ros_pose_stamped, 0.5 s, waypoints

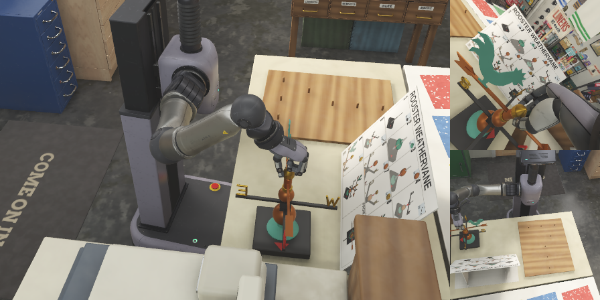R 427 -468 1023, 0 1 -100, 99 17 0, 11, tips 8 21 105, 16 53 105, 5 38 60, -8 35 52. Base. Camera 486 -1252 1799, -19 71 -67, 97 25 -1
pose: {position: {x: 0.4265, y: -0.4680, z: 1.0225}, orientation: {x: -0.646, y: -0.764, z: -0.003, w: 0.006}}
gripper: {position: 0.0115}
thumb: {thumb_x: 0.0080, thumb_y: 0.0212, thumb_z: 0.1046}
index: {index_x: 0.0159, index_y: 0.0528, index_z: 0.1052}
middle: {middle_x: 0.0054, middle_y: 0.0377, middle_z: 0.0598}
ring: {ring_x: -0.0082, ring_y: 0.0348, ring_z: 0.0519}
base: {forward: 0.0000, left: 0.0000, turn_left: 0.000}

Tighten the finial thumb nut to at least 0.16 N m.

pose: {position: {x: 0.4264, y: -0.4679, z: 1.0230}, orientation: {x: -0.646, y: -0.763, z: -0.003, w: 0.006}}
gripper: {position: 0.0188}
thumb: {thumb_x: 0.0125, thumb_y: 0.0165, thumb_z: 0.1047}
index: {index_x: 0.0121, index_y: 0.0584, index_z: 0.1056}
middle: {middle_x: 0.0054, middle_y: 0.0376, middle_z: 0.0599}
ring: {ring_x: -0.0082, ring_y: 0.0348, ring_z: 0.0512}
base: {forward: 0.0000, left: 0.0001, turn_left: 0.000}
